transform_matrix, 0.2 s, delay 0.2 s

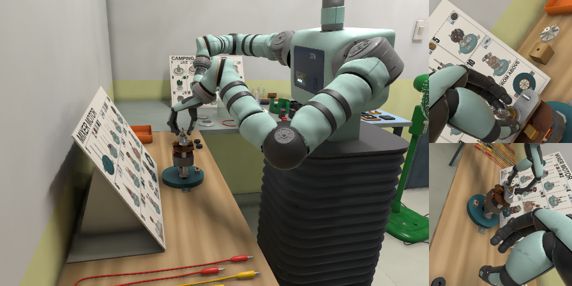R 403 -185 187, 0 0 -100, 47 88 0, 27, tips 13 19 104, 20 59 105, 5 59 105. L 491 35 153, 2 -4 -100, -97 25 -3, 19, tips 13 -23 104, 21 -55 106, 6 -56 106. Base. Camera 594 889 452, -21 -91 -36, -98 21 4
right matrix: -0.884 0.467 -0.003 0.403 0.467 0.884 0.002 -0.185 0.003 0.000 -1.000 0.187; gripper: 0.027; thumb: 0.013 0.019 0.104; index: 0.020 0.059 0.105; middle: 0.005 0.059 0.105
left matrix: -0.254 -0.967 0.020 0.491 -0.967 0.253 -0.036 0.035 0.029 -0.028 -0.999 0.153; gripper: 0.019; thumb: 0.013 -0.023 0.104; index: 0.021 -0.055 0.106; middle: 0.006 -0.056 0.106
base: 0.000 0.000 0.000

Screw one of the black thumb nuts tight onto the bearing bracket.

right matrix: -0.884 0.467 -0.002 0.403 0.467 0.884 0.001 -0.185 0.003 0.000 -1.000 0.187; gripper: 0.028
left matrix: -0.254 -0.967 0.020 0.492 -0.967 0.253 -0.036 0.035 0.029 -0.028 -0.999 0.171; gripper: 0.020; thumb: 0.013 -0.024 0.104; index: 0.021 -0.056 0.106; middle: 0.006 -0.055 0.106
